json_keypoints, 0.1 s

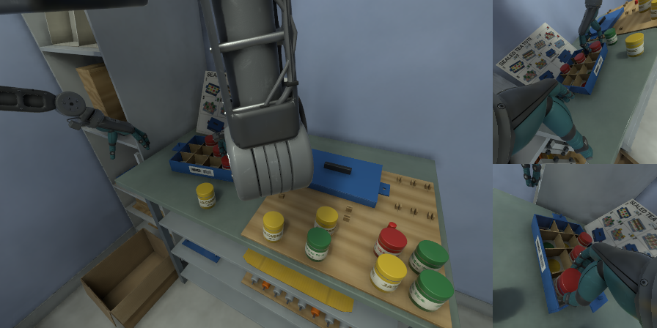R 378 -100 74, 0 0 -100, 75 66 0, 47, tips 15 15 124, 24 78 125, 7 77 125, -10 42 56. L 303 246 114, 0 0 -100, -71 71 0, 96, tips 15 12 123, 21 -106 124, 4 -106 125, -13 -107 122. Base. Camera -242 -350 532, 77 23 -59, 26 -97 -5
{"right": {"points": [377.8, -99.6, 193.8, 352.9, -121.9, 73.7, 403.5, -77.5, 73.8], "thumb": [15.4, 14.8, 124.4], "index": [24.4, 77.5, 125.3], "middle": [6.5, 76.8, 125.1], "ring": [-9.9, 42.3, 56.3]}, "left": {"points": [302.8, 245.8, 233.8, 261.7, 287.1, 113.9, 343.8, 205.2, 113.7], "thumb": [15.1, 12.0, 123.1], "index": [21.1, -105.7, 124.2], "middle": [4.0, -106.2, 125.3], "ring": [-12.5, -106.9, 121.5]}, "base": [0.0, 0.0, 0.000]}

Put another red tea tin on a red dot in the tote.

{"right": {"points": [377.8, -99.6, 189.8, 358.5, -117.1, 69.7, 397.9, -82.4, 69.8], "thumb": [16.0, 29.0, 122.4], "index": [23.1, 69.9, 124.3], "middle": [6.3, 69.1, 123.2], "ring": [-9.9, 41.9, 57.0]}, "left": {"points": [302.9, 245.8, 233.8, 261.8, 287.0, 113.9, 343.9, 205.1, 113.7]}}
